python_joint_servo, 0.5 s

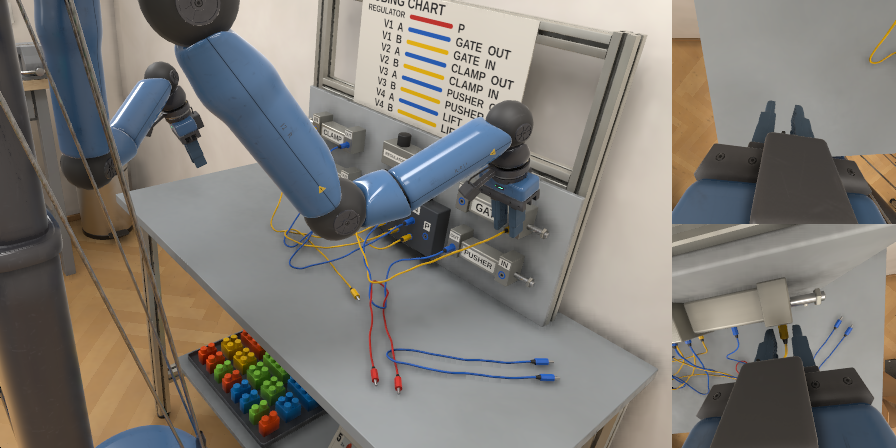R joints 17 29 90 6 -99 -15, 636 -364 214, 34 0 -94, 0 -100 0, 25. L joints 38 -8 122 15 -100 -45, 385 380 128, 34 -7 -94, -19 -98 0, 25. Torso joints 763. Base. Camera -244 -858 702, 59 65 -48, 77 -64 8
right.servo_j([0.299, 0.498, 1.567, 0.101, -1.732, -0.266])
right.gripper.move(0.025)
left.servo_j([0.662, -0.140, 2.128, 0.268, -1.744, -0.777])
left.gripper.move(0.025)
torso.move(0.763)
base.move(0.000, 0.000, 0.000)

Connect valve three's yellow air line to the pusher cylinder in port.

right.servo_j([0.282, 0.446, 1.779, 0.071, -1.887, -0.162])
right.gripper.move(0.030)
left.servo_j([0.663, -0.139, 2.127, 0.268, -1.744, -0.778])
